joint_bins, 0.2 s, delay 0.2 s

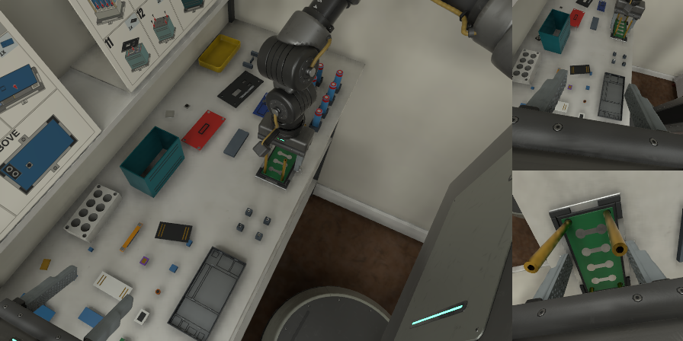R joints 89 28 -123 113 -59 -13 -106, 430 -217 874, 0 0 -100, 99 13 0, 72. L joints 89 71 -94 121 -36 22 -111, 457 231 1109, 13 -81 -57, -99 -16 0, 78. Torso joints 817. Base. Camera 239 205 1585, 27 -43 -86, -83 -56 2

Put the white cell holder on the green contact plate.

139 129 127 137 126 135 135 167 129 128 129 129 127 129 129 180 125 128 128 128
